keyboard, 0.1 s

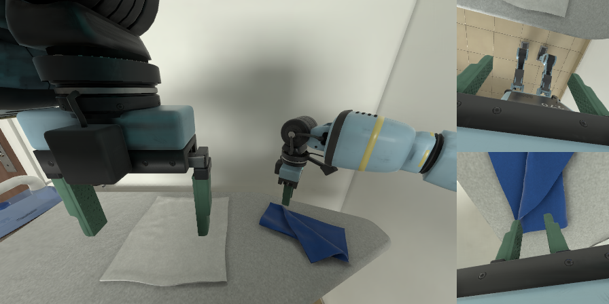R 181 306 377, 1 100 1, -53 1 -85, 32. L -88 135 126, 0 100 0, 100 0 0, 110. Camera 1277, 0 38 92, 100 0 0

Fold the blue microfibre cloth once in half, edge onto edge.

R> d2 r2 s20 e1 l1
